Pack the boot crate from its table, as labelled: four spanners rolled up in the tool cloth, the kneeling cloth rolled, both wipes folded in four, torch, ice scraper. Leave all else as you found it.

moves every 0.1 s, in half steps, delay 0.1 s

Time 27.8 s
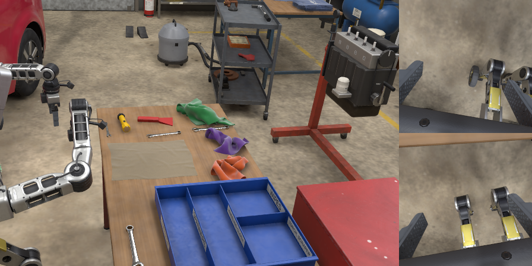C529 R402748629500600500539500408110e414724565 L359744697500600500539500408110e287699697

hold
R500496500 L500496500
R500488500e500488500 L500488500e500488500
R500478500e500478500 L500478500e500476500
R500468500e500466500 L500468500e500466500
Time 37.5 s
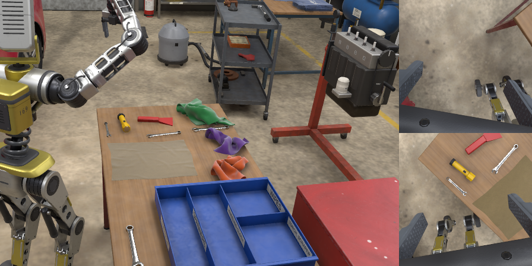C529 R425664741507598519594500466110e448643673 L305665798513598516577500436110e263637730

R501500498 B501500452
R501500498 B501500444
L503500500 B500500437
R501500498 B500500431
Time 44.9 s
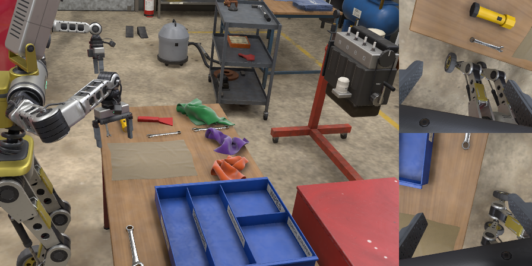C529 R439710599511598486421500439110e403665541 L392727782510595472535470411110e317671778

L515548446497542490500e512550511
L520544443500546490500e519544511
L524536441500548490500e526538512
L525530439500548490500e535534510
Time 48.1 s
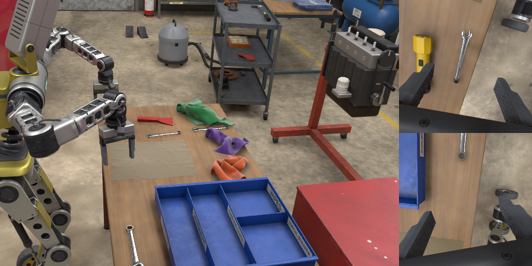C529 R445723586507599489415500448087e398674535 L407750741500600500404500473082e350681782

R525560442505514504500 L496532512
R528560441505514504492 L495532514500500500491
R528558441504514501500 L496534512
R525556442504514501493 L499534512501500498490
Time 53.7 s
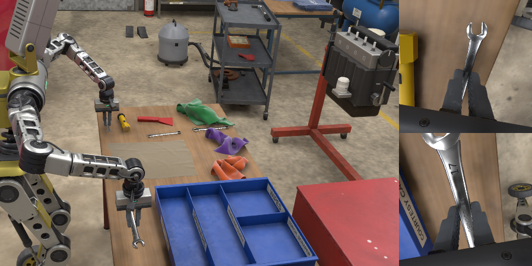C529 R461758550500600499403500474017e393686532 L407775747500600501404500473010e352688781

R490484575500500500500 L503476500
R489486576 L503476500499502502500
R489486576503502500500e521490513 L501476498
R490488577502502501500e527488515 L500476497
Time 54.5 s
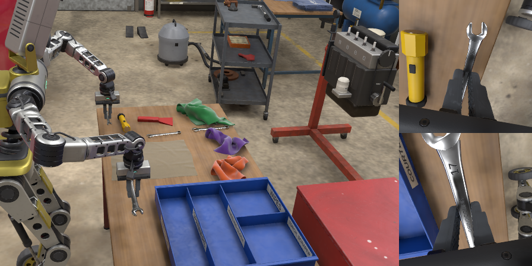C529 R457752582500600499403500476017e402682537 L408765746500600500403500474010e350685782

R492488578500502500500 L518488489
R493492577 L518490489
R493498577 L518490489498502499500
R490502577 L517490490
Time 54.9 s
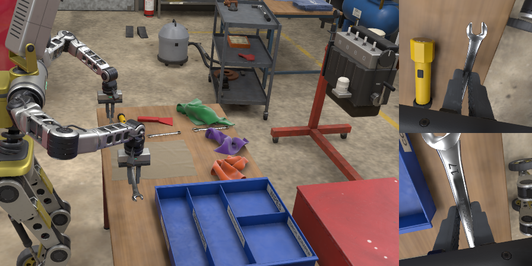C529 R456750598500600499403500477017e410680543 L412763744500600500403500474010e354685781

R490502577e543488546 L517490490
R492500576e542486551 L518490489
R493502577e541492552 L518488489
R495504578e540498557 L518488489500502500500
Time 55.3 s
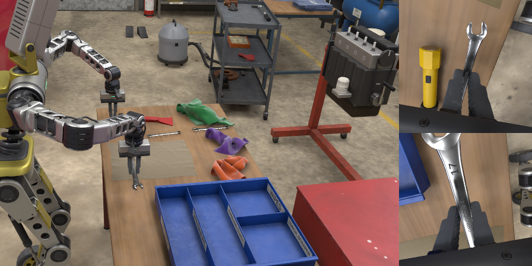C529 R454751615500600499403500477017e420678552 L416760741500600499403500475010e358684780

R494502575e536496556 L519490491
R493500574e533498559 L517490490
R493500577e531496562 L517490490
R495502578e528498563 L518490489
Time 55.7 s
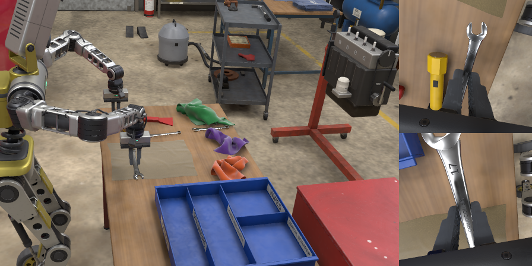C529 R453751631500600499403500477017e428677565 L419758739500600499403500476010e362683779

R495502578e526502566 L518490489
R493502577e521498565 L518488489500502500500
R493500577 L518490489
R494502575 L519490491
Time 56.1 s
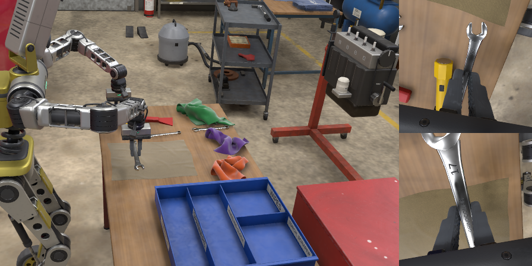C529 R452752648500600499403500477017e434677579 L423756736500600499403500476010e366682777

R493502577 L517490490
R492502576 L517488490
R493500577 L518488489501502498500
R494502572 L517490490e516490492
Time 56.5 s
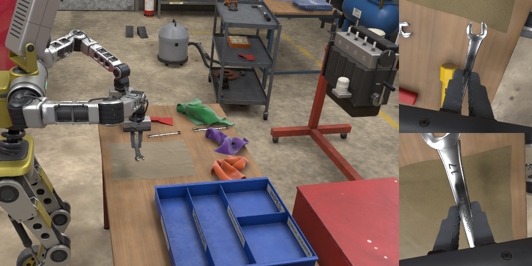C529 R451752664500600499403500477017e437679594 L427754734500600500403500477010e370681775

R494502548 Le513488492
L504498498
hold
hold
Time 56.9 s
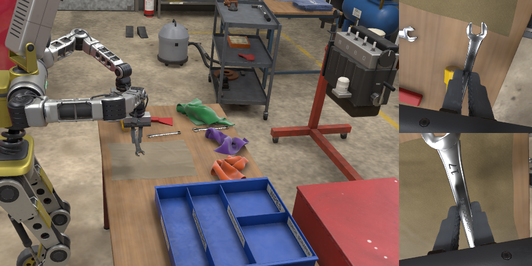C529 R450753673500600499403500477017e437680604 L429753733501600500403501477010e372679774

hold
R500498500
B504500500
B515500500
B530500500
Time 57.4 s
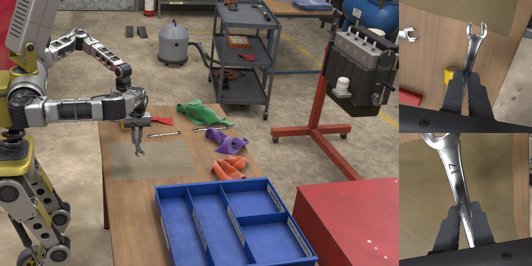C529 R451753672500600500403500477017e438680604 L429753733501600500403501477010e372679774

L503504502499500502500 B545500500
B554500500
B558500500
B556500499
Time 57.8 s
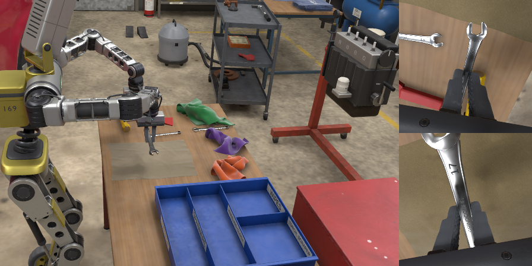C529 R467753676500600500403500477017e454680608 L446753737500600500403500477010e389679778

B549500499
B537500500
B522500500
hold
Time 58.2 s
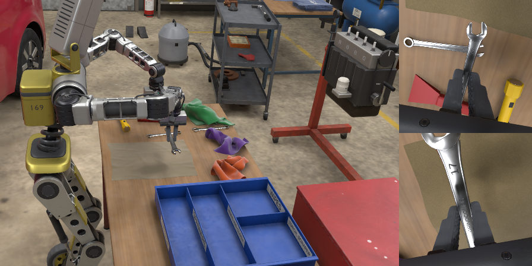C529 R488753681500600499403500477017e475680612 L467753742500600500403500478010e410679783

L497496498
hold
hold
hold
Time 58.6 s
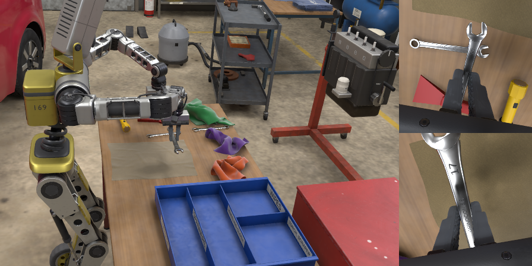C529 R489753681500600500403500477017e476680613 L468753742500600500403500478010e411679783

hold
hold
R497524515
R494550528
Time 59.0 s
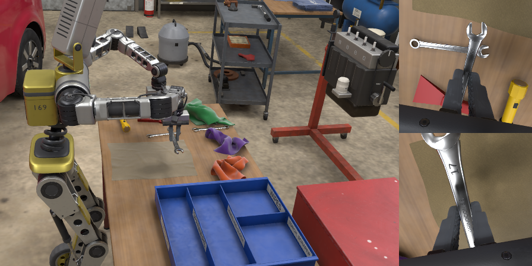C529 R490753682500600500403500478017e476680613 L468753742500600500403500478010e411679783

R491562536
R494558535
R494558532
R496560529
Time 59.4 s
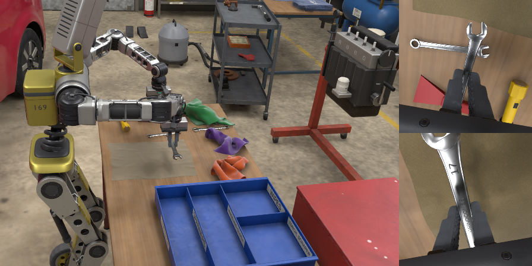C529 R488766689500600499403500478017e476687621 L468753742500600500403500478010e411679783

R495564521e490536527
R496564512e490534520
R498540506e493522512
Re498506503
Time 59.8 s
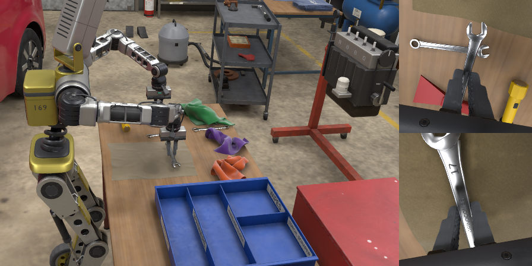C529 R487779693500600499403500477017e474696627 L468753742500600500403500478010e411679783

R500500500
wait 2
R500498500
R500500500
R500502500
R500504500
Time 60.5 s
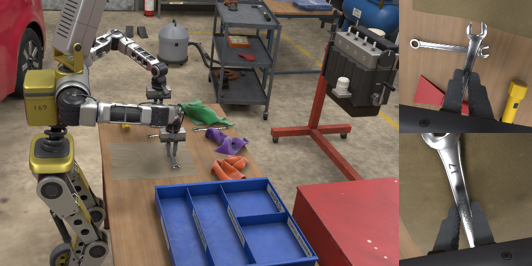C529 R487780693500600500403500477017e473697628 L468753742500600500403500478010e411680783

R498504499
R498506499
R499506502
R499504502
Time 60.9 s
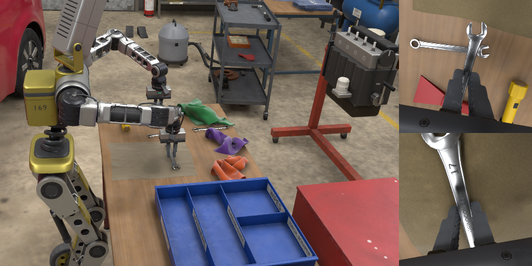C529 R487781693500600500403500477017e473698628 L468753742500600500403500478010e411680783

R500502500
R500504500502502501500
R500506500
R499504502500500500500
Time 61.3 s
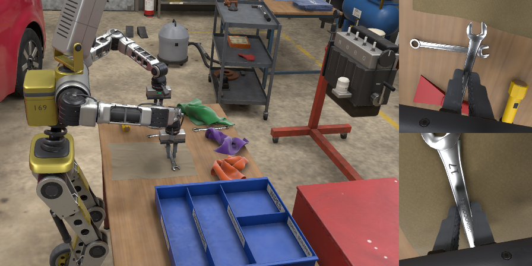C529 R487782693500600500402500478017e473698628 L468753742500600500403500478010e411680783

R500500500
hold
hold
hold
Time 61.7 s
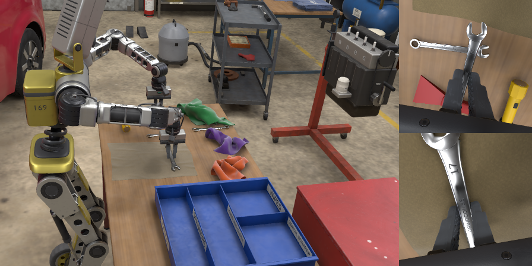C529 R487782693500600500402500478017e473698628 L468753742500600500403500478010e411680783

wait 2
R498498499500500500514
R498498499500498500510
hold
R500494500500500500503
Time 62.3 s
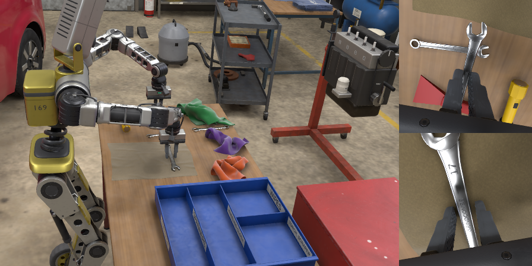C529 R487782693500600500403500477027e473698628 L468753742500600500403500478010e411680783

R500462500
R500432497500496500500
R506442482500484500500
R512470467500472500503
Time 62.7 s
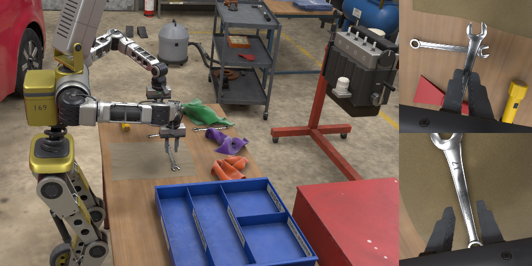C529 R487773692500600500403500475030e474694626 L468753742500600500403500478010e411680783

R516484462500466500500
R516484462500466500500
R515484459500466500500e506482468
R516484457500464500504
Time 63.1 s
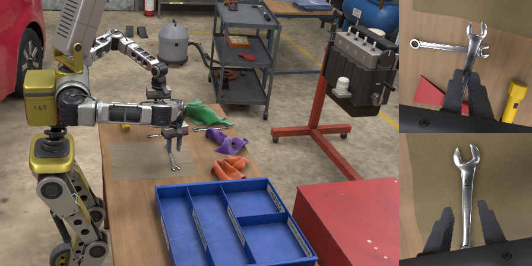C529 R490769684501600500412501452033e476691618 L468753742500600500403500478010e411680783

R517484460500464500500
R517486460499466502500 L501504496
R518484461499466502500 L508510476
R517484460500464500503 L513518452
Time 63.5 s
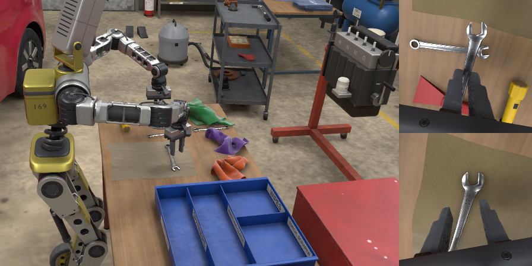C529 R494765675500600500427500431037e477687610 L468753741500600500403500477010e412679783

R517484460500464500500 L517524440
R515484459498466499500 L518524439
R515484459498466499500 L518526441
R515484459500466500503 L518524441
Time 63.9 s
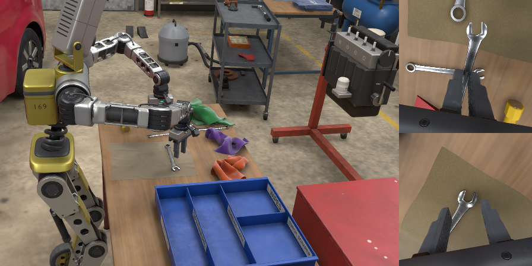C529 R497762667501600500448500415040e476686602 L472758729500600500403500478010e421681778

R515486459499466502500 L518524439
R514486461499464502500 L518524439
R516484462500464500500e494488471 L517524440
R518484461500466500504e492486470 L518522441e543512455
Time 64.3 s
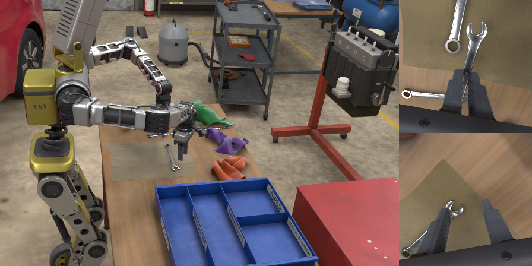C529 R500759658500600500472500404043e475684594 L475764716500600500403500477010e430685770

R516486462500466500500e492490470 L518522441e543510452
R516486462500464500500 L518524441e539510450
R514488463500464500500 L515530442500500500500e535522449
R514486463500466500503 L516532445e529522454
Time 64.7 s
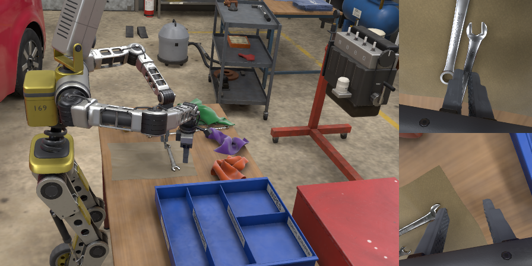C529 R503756650500600500498500400047e473682588 L479769703500600500403500478010e439687759

R514484461500466500500 L513536448
R514486461497468500500 L512540454
R509490477500480500500 L507534470
R503498492500492500500 L502528491
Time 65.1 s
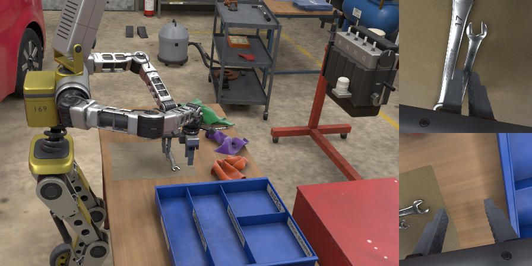C529 R506752642500600500521500402050e471681582 L482777693500600500403500478010e444693749

L500520500
L500514500
L500508500
L500504500
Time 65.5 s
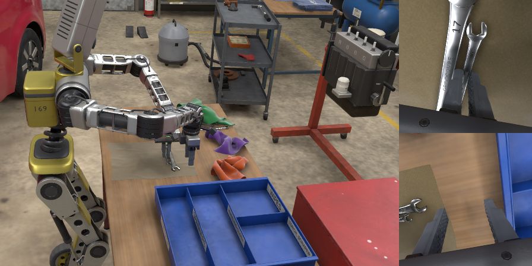C529 R506752642500600500523500403050e471681581 L481781692500600500403500478010e445696747

hold
L500504500
hold
hold
L500502500499500502514
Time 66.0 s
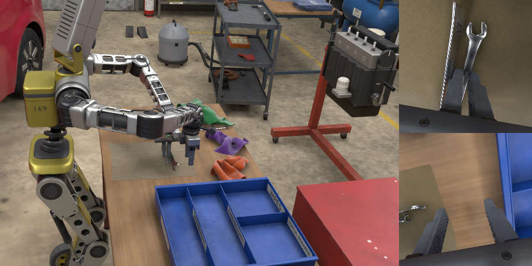C529 R506752642500600500523500403050e471681581 L481780692501600500403501477010e445696747

L501492498500500500511
hold
L500500500500500500497
L500500500500500500490
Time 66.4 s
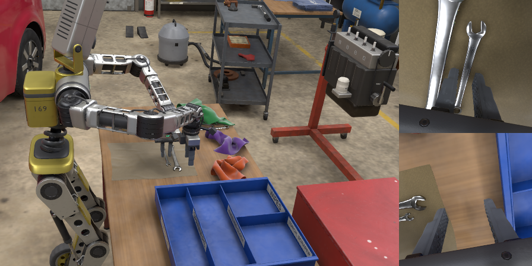C529 R506752642500600500523500403050e471681581 L481780692500600500403500478021e445696747

L502498507498496499513
L511490523496484495500
L520484540493474492500
L524482548492470491500
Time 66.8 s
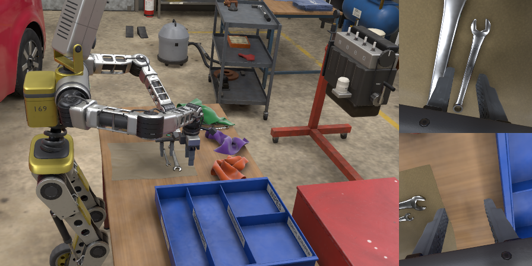C529 R506753642500600500523500403050e471681581 L483779694502600499404501473031e444696749

L526484546490468490500
L524482545490468490500
L523480547492470491500
L523482547492470491505
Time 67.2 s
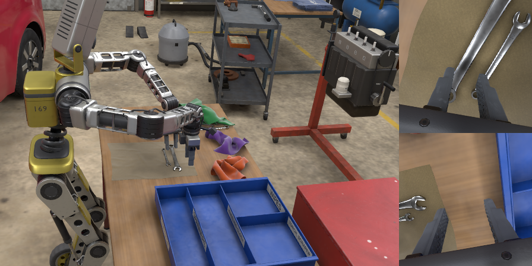C529 R506753642500600500523500403050e471681581 L488776704509599493413505451031e439694759

L524484545492470491500
L524484548492470491497e476488529
L526482549493468490500
L523482549493468490500
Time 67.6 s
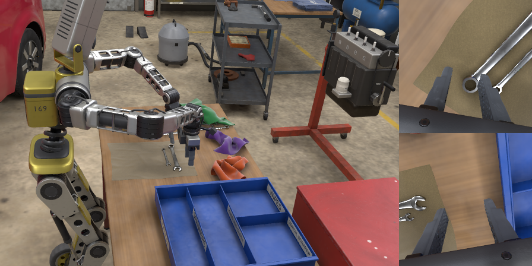C529 R506752642500600500523500403050e471681581 L493772714517598490426506433035e434693765

L523480547490470490500
L523480549490470490500
L525482551492470491500
L524482552492468491500
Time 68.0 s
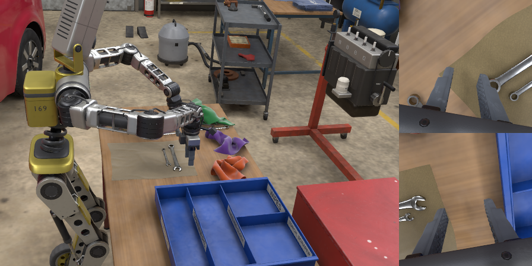C529 R506753642500600500523500403050e471681581 L498768724527596488444506417033e428692771

L524482552492468491503
L522482551492470491500
L524482548493470490500
L529486549493470490500
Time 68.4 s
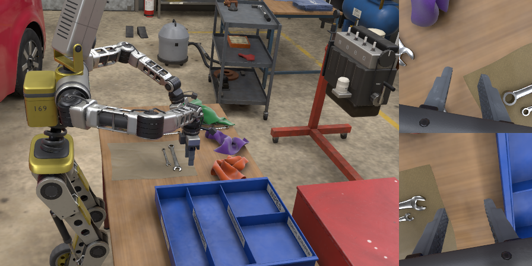C529 R506753642500600500523500403050e471681581 L503764735535593489465503406036e424692775

L535492550494470488500e495498504
L546502549497470488500e510502493
L556510546501470486500
L560516547501470486500
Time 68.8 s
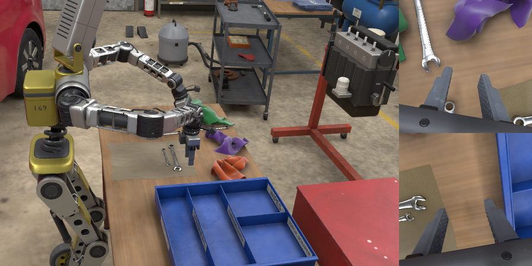C529 R506752642500600500523500403050e471681581 L511762746545589494487500401036e423692776

L561514549502470484500
L559512551502470484500
L558514550502470484500
L558518550501470486500
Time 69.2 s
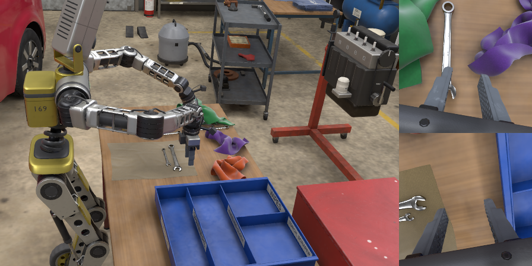C529 R506752642500600500523500403050e471681581 L524765756554584506509501400036e428696771

L554528542501476488500
L538552526500486493500
L523566509e526542452
L510546503e516524467
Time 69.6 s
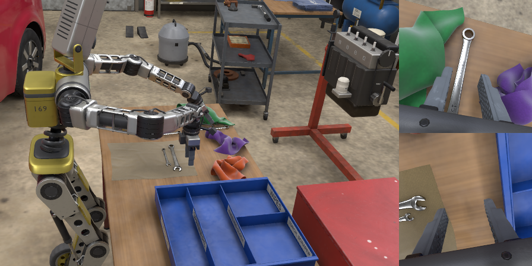C529 R506753642500600500523500403050e471681581 L535772764559579515526500403036e435703762

hold
hold
hold
L500500500500500500503
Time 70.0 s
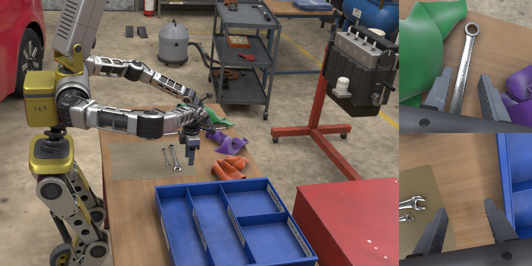C529 R506752642500600500523500403050e471681581 L536778765559579516526500403036e437706758

L500502500501500498503
L500504500501500498495
L500506500
L498506499
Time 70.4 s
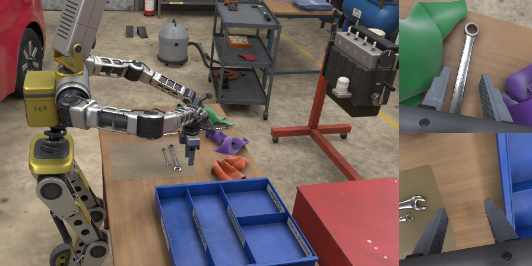C529 R506753642500600500523500403050e471681581 L536778765560578516526500403034e437707758

L498504499
L497504500502500501497
L499504502
L500506500
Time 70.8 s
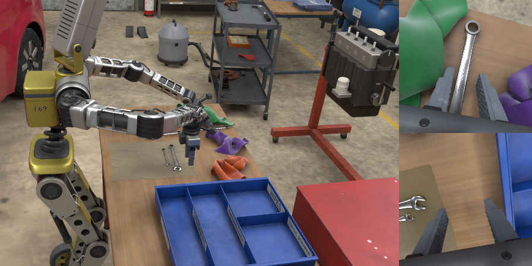C529 R506753642500600500523500403050e471681581 L536779765560578516526500403031e437707758

L500506500
L500506500
L500506500
L500506500
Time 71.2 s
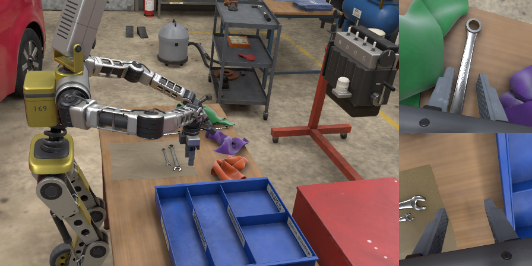C529 R506753642500600500523500403050e471681581 L536780765560579517526501403031e437708757

L500506500
L500504500
L500506500
L500500500
hold
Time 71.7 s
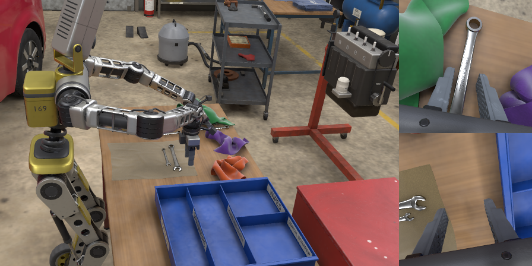C529 R506752642500600500523500403050e471681581 L536781765560578517526501403031e437708756

hold
hold
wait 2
L499500502500500500491
L499500502500500500469
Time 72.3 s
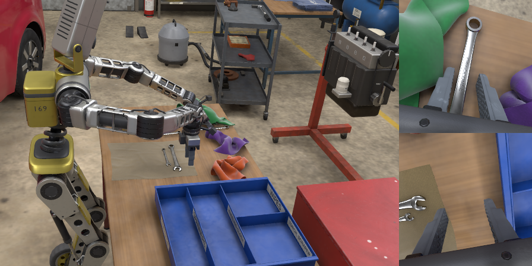C529 R506753642500600500523500403050e471681581 L536781765560579517526501403031e437708756

hold
L499500502
hold
hold
